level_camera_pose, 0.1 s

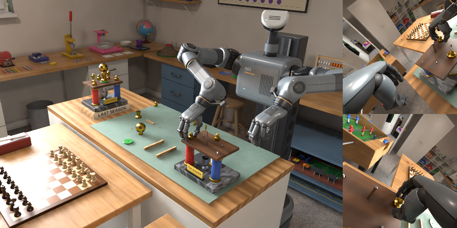R 94 624 1189, -3 100 -1, -84 -3 -54, 30, tips 17 23 123, 26 70 125, 6 70 124, -13 40 66. L 336 547 1020, 0 100 0, 89 0 46, 35, tips 17 -21 123, 26 -72 124, 6 -72 124, -13 -40 66. Base. Camera 799, 1 40 91, 100 -2 0
R524656547497600499416497446030t500500500i500500500m500500500r500500500 L584637505500600500589500546035t500500500i500500500m500500500r500500500 B500500500

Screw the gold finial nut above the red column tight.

R523656547499600498446497416030r500500499 L584637505500600500589500547035i500500501m500499500
